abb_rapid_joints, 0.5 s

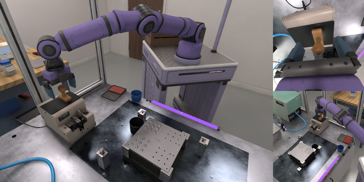R joints 58 72 -26 36 25 76 61, 593 -855 203, 0 0 -100, -72 69 0, 94. Camera 1199 -633 573, -81 15 -56, 18 98 1
MoveAbsJ [58.0,71.6,-25.9,35.9,25.4,75.6,60.7], vmax, fine, tool0;
g_MoveTo 94.0;

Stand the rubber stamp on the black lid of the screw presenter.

MoveAbsJ [57.6,66.6,-26.3,36.3,24.5,80.1,61.0], vmax, fine, tool0;
